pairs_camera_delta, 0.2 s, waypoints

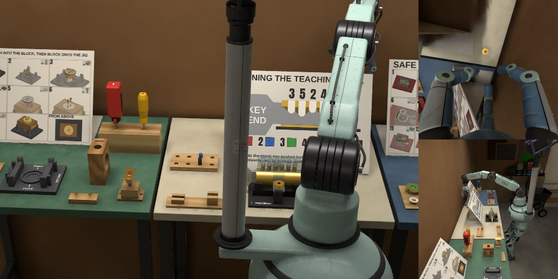R 461 -186 2144, -1 82 58, 36 -53 76, 39, tips 0 -27 146, 24 14 147, -24 14 147. Base. Camera 1163, 1 -85 -53

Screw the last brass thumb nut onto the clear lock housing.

position x=-1 y=+43 z=+28 rotation rx=-1.0 ry=-0.1 rz=+0.1 grip=+1 thumb thumb_x=+0 thumb_y=+0 thumb_z=+0 index index_x=+0 index_y=+0 index_z=+0 middle middle_x=-1 middle_y=+0 middle_z=+0 | base forward=+0 left=+0 turn_left=+0.0
